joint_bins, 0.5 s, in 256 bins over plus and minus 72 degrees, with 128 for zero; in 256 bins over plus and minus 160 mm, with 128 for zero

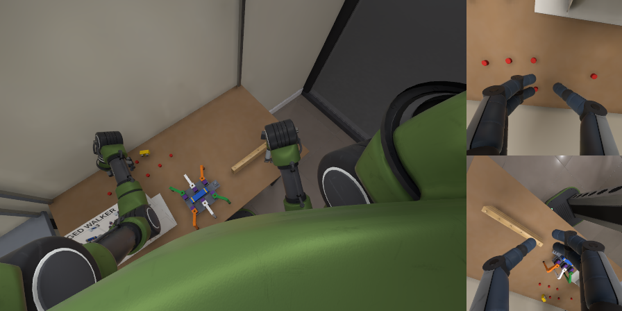R joints 0 -23 144 -16 -91 -158, 317 -246 319, -13 2 -99, -88 45 12, 25, tips 0 -22 146, 12 21 147, -12 21 147. L joints 12 12 81 -38 -96 -86, 508 377 156, 1 -3 -100, -33 94 -3, 27, tips 0 22 145, 12 -21 147, -12 -22 146. Torso joints 845. Base. Camera 89 -16 1006, 36 -12 -93, -32 -95 0

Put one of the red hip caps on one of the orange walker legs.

129 128 128 129 128 127 51 128 128 128 128 128 128 128 128 128 128 128 129 128 128 128 54 128 128 128 128 128 128 128 128 128 128 159 210 135
